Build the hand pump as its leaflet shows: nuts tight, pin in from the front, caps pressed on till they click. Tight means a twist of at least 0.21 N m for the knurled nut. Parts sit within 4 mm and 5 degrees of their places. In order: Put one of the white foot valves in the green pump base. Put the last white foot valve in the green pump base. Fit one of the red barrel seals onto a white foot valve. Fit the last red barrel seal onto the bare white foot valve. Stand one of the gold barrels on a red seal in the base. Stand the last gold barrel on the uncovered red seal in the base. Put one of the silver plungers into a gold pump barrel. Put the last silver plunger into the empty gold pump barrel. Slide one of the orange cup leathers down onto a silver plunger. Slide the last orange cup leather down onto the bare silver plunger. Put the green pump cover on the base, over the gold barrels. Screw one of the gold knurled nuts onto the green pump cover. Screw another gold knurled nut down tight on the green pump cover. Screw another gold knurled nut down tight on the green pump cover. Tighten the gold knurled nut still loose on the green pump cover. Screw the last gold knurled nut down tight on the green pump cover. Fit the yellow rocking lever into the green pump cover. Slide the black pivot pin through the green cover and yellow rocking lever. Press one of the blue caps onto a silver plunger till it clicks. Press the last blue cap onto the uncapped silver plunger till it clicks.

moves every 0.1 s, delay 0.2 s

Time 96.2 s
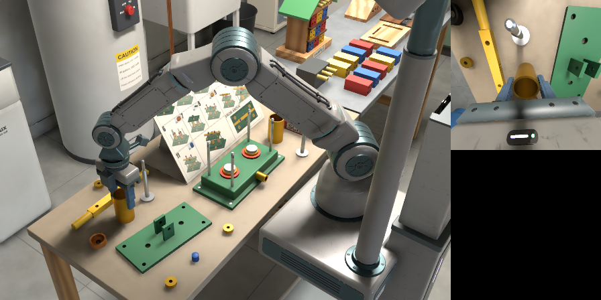C538 R429728488501600500580500440049e500619481

R501457500
R501446500
R501442499
R502443499
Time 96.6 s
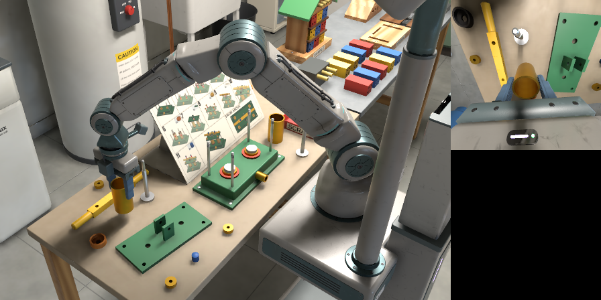C538 R429710487500600500580500440049e506613480

R503445500
R506446503
R519456510
R534469517
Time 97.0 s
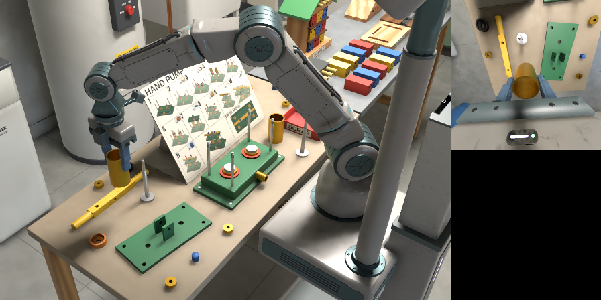C538 R431688488500600500580500440049e514606481

R544484522
R547493523
R549498523
R551499522
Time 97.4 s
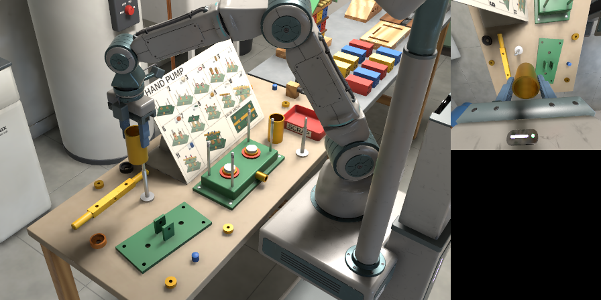C538 R449682497500600500580500440049e529597484

R551499523
R550499523
R549498524
R549496524
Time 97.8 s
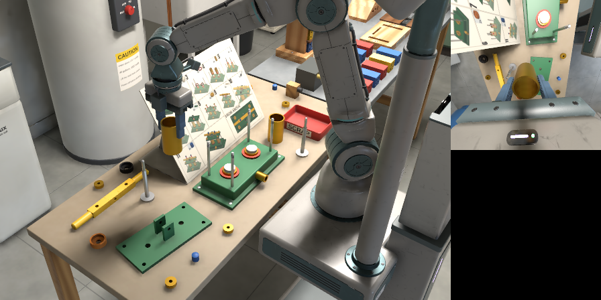C538 R467682505500600500580500440049e547590486

R549496523
R548499522
R545508520
R538518517
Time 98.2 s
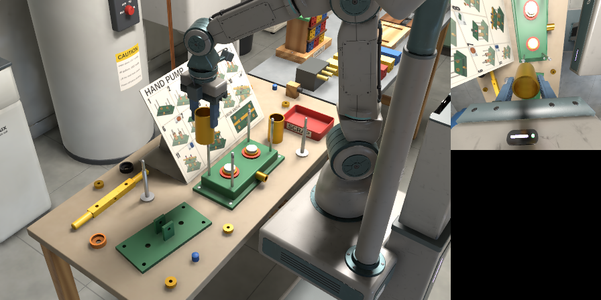C538 R487682515500600500580500440049e563587488

R524533510
R509544503
R501546500
R500541501
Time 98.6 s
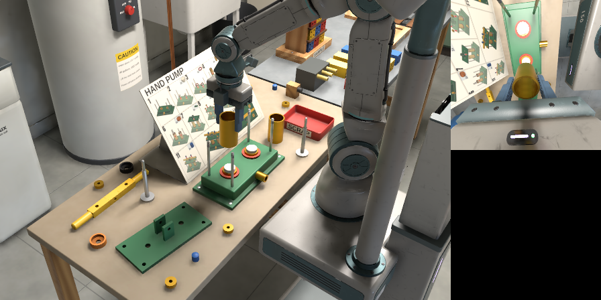C538 R498695519500600500580500440049e565587488

R501531501
R501521501
R501510501
hold
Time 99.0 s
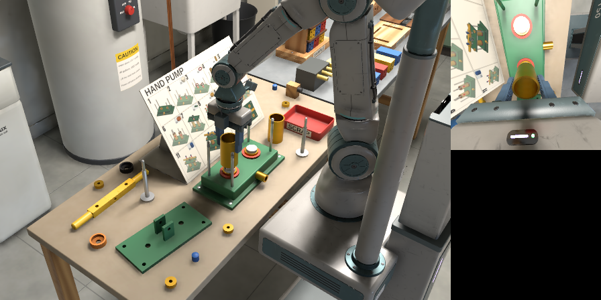C538 R498710520500600500580500440049e554589490

hold
hold
hold
hold
hold
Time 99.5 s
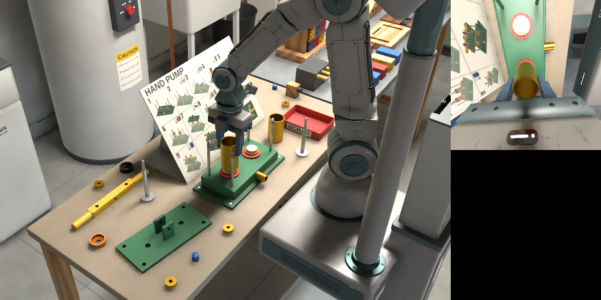C538 R498710520500600500580500440049e553589490

R500502500
R500506501
R501508501
R501508501
hold
R500501500
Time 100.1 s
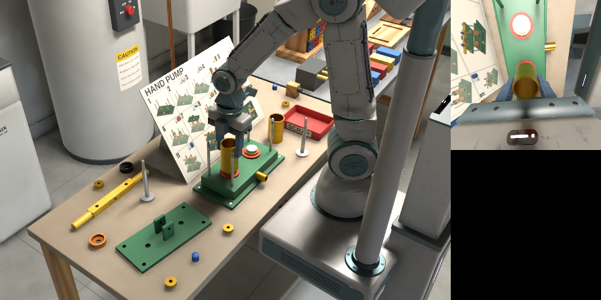C538 R499713520500600500580500440049e550590491

hold
R500499499
hold
hold
hold
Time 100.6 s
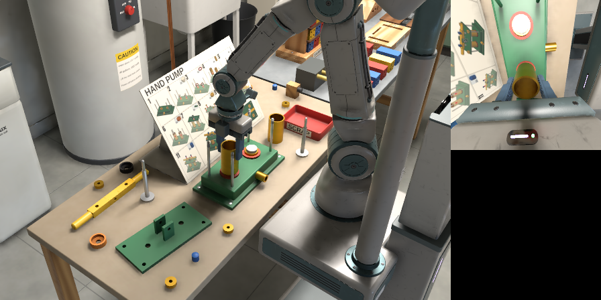C538 R499714520500600500580500440049e550590491

R500500500
R500501500
R500502500
R500502500
R500502500
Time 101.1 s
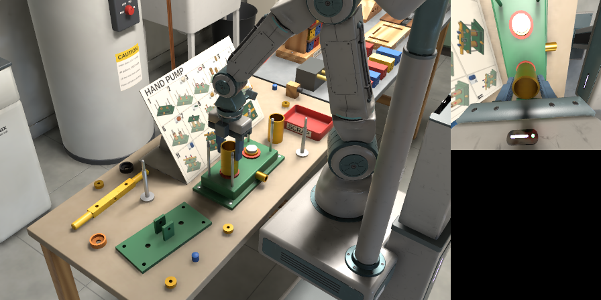C538 R498715520500600500580500440049e549590491

R500502500
hold
R500500500
hold
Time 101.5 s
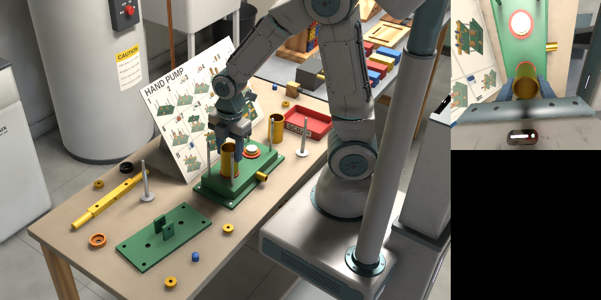C538 R498716520500600500580500440049e548590491

hold
hold
hold
hold
R500502500500500500515
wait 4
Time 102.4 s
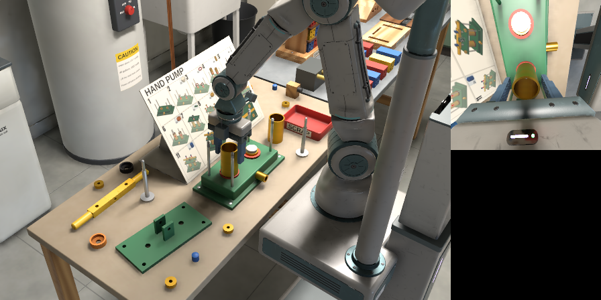C538 R498716520500600500580500440064e548590491

hold
R500488501
R500475501
R500460500
R501453500500498500500
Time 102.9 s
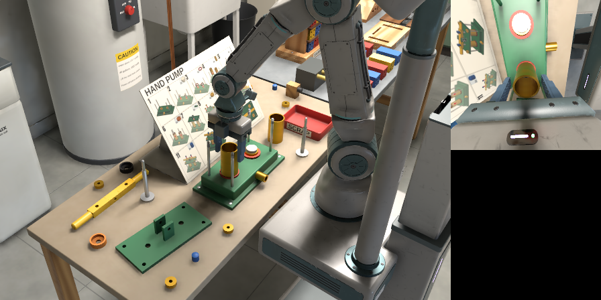C538 R498711520500600500580500440064e552589490

R506459508500493500500
R511472517500487500500
R514487522500483500500
R515496522500481499500
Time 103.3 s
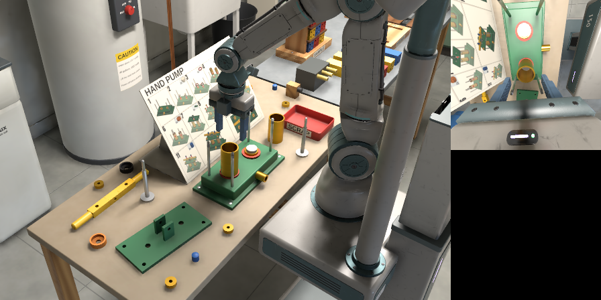C538 R501695523500600500585500448064e565587488

R516500522500481499500
R516501523500481500505
R517500523500482500500
R517499523500482500500
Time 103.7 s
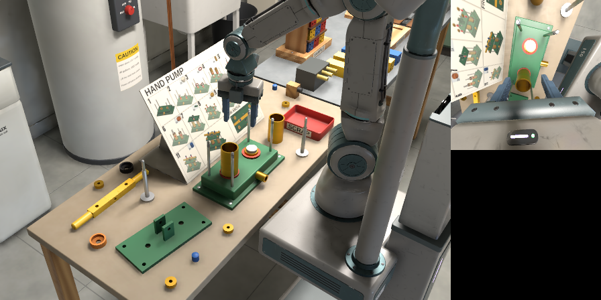C538 R507694532500600500596500473069e567587489

R516500524500481500500
R515501524501481500500
R514501523501481500500
R515500522500481500500
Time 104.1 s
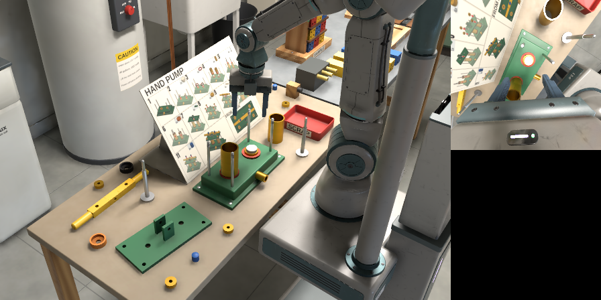C538 R514694542500600500600500500069e567587490

R515500523500481500500
R516500523500482500500
R516500523501482499500
R517499523501481499500
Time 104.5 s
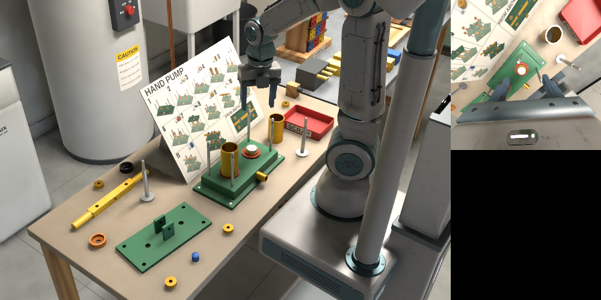C538 R520694552499600500596501526069e565588492

R517499523500481500500
R516499523500481500500
R516499523500482500500
R516500522500481500500
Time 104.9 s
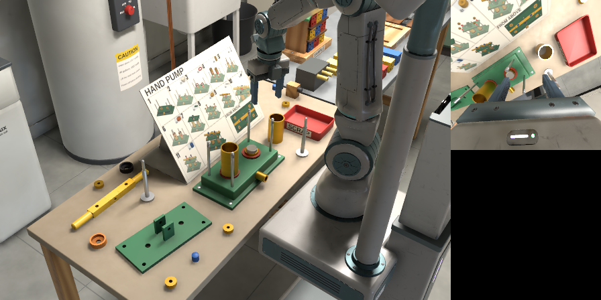C538 R527694561499600500586500551069e562588495

R516503522500481500500
R516508522500482500500
R513521520501484500500
R510534516501487500500
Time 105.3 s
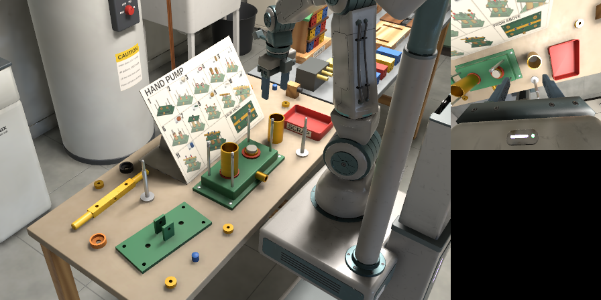C538 R533695570499600500569501572069e557589500

R506541509500492499500e472511524
R503540503
R501532499
R500522499
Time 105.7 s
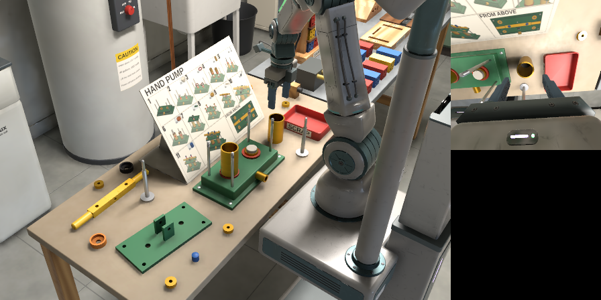C538 R536711575500600499559500580069e547594510

R499511500
hold
R501500500
R501499500
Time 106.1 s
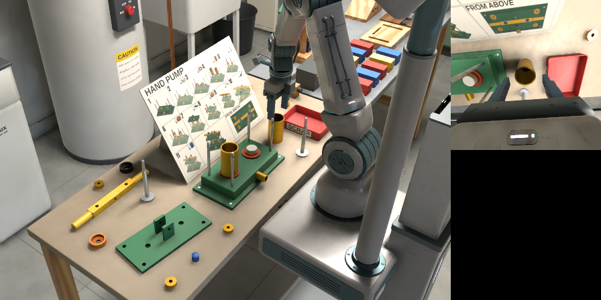C538 R536717575500600500560500580069e544596513

hold
hold
hold
R500504500500500500495
R499510500
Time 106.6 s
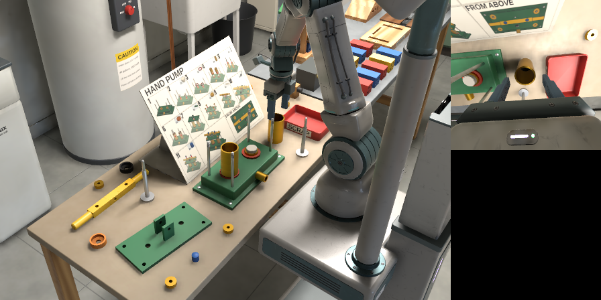C538 R536717575500600500560500580069e544595513

R497516499
R497519499
R498519499
R499517501
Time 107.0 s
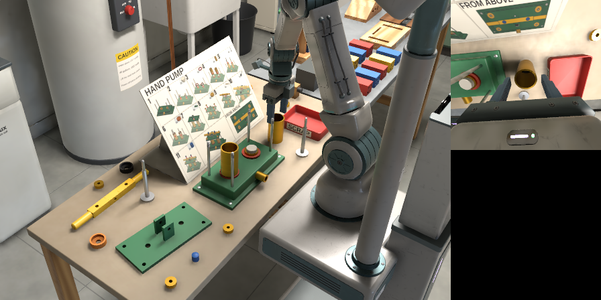C538 R536722574500600500560500580064e541598516

R500512501500500501503
R501508500
R501504500501500500495
hold
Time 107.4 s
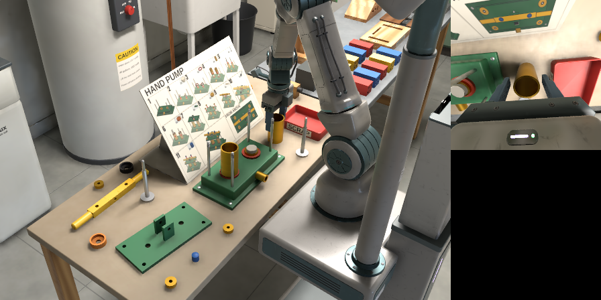C538 R536728575499600500560501580067e540600520

R499500500500500500500
hold
hold
hold
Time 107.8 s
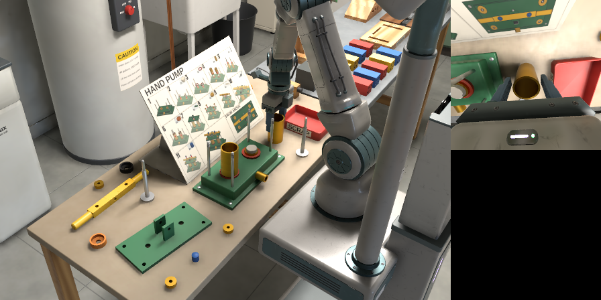C538 R535728575500600500560500580062e539600520

R500500500500500500495
hold
R500500500500500500495
hold
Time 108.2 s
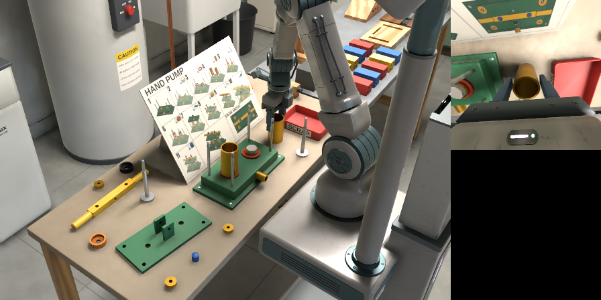C538 R535728575500600500560500580057e539600520

R500500500500500500495
hold
R500500499500500500495
hold
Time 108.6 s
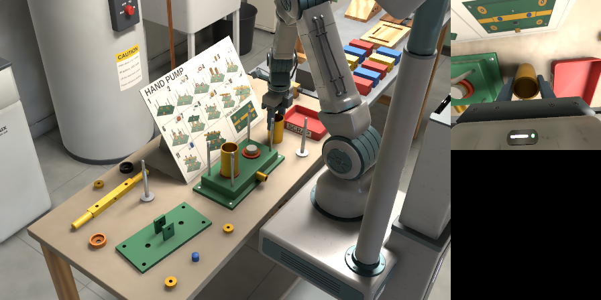C538 R535728575500600500560500580049e539600520

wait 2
R499488500
R499475500
R499460501
R500451501
R500446500
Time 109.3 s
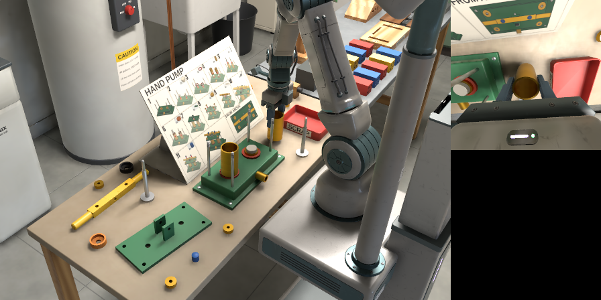C538 R535720574500600500560500580049e543596515

R501445499
R500446498
R498448495
R491455486
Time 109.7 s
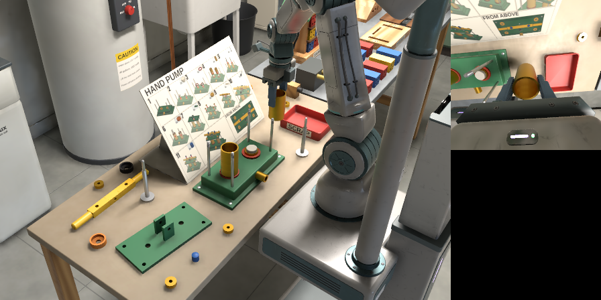C538 R535700574500600500560500580049e554590503

R483464475
R476479465
R473492458
R471499455
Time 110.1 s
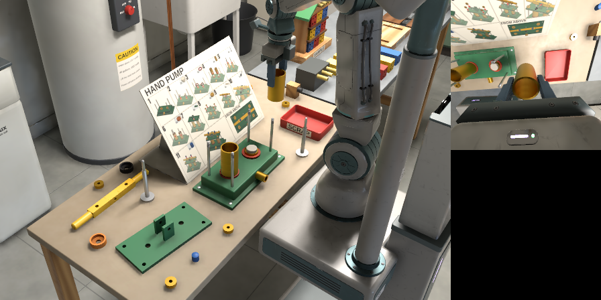C538 R529683565500600501560500580049e566588493

R471501455
R473509460
R478521468
R487536482
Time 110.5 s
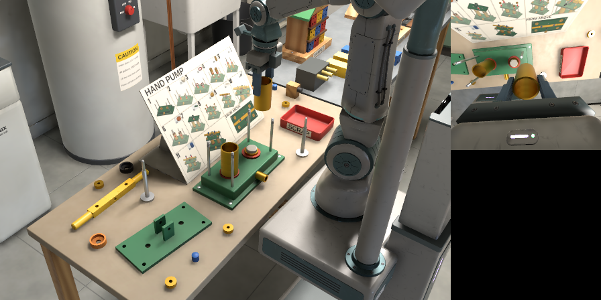C538 R517684547500600501560500580049e572587488

R496545493
R501544499
R501538500
R500529500
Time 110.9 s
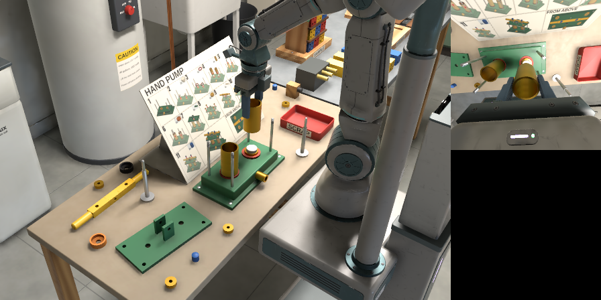C538 R514701542500600500560500580048e563588492

R500520500
R501510500
hold
hold
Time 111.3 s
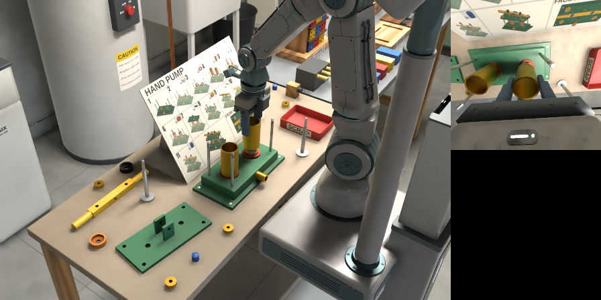C538 R514710542500600500560500580048e555589495

hold
R500499500
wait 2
R500502501
R501504502
R501506502
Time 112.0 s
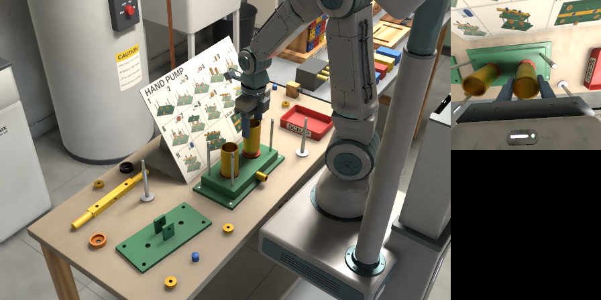C538 R514711542500600500560500580048e555589495

R501505501
R500503500
hold
hold
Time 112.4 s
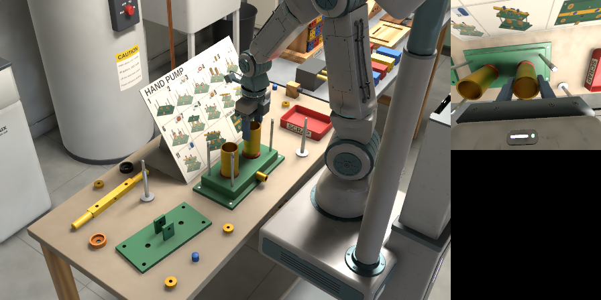C538 R514714542500600500560500580048e553590496

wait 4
R500500500
R500501500
R501502500
R501503500
R500503500
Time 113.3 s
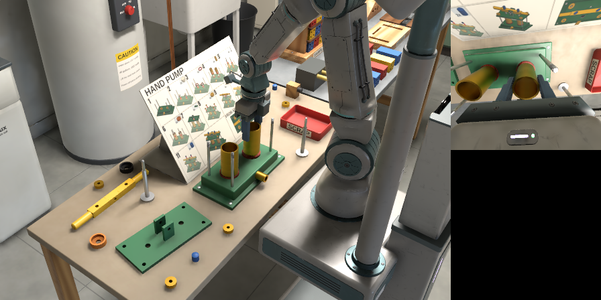C538 R514714542500600500560500580048e552590497

R500502500
R500501500
Re496501498
hold
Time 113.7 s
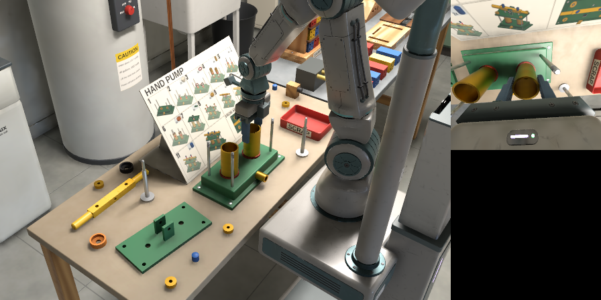C538 R514716542500600500560500580048e551590497

R500500500
hold
hold
hold
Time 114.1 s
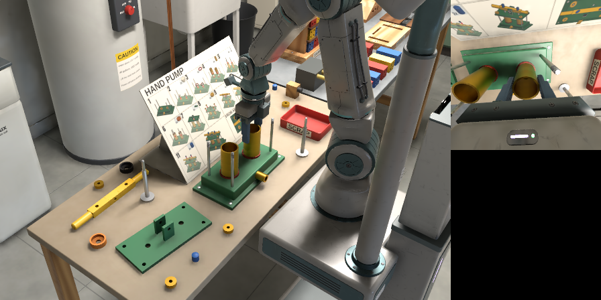C538 R514716542500600500560500580048e550590497

R500501500500500500515
hold
hold
hold
hold
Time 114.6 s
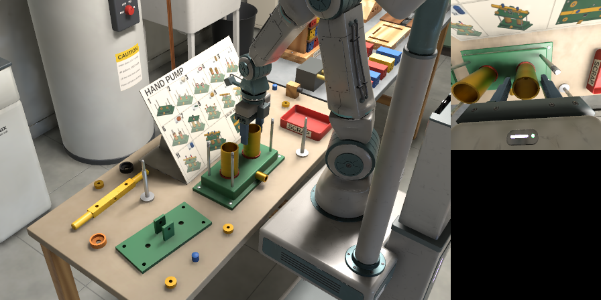C538 R514716542500600500560500580063e550590497

hold
R500489500
R500477500
R500463500
R502456501500500500495
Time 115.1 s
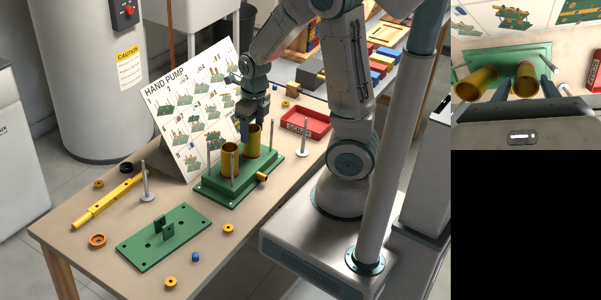C538 R515710542500600500560500580063e554589495

R513460505
R527470509500500500495
R540483513
R547493515500500499495
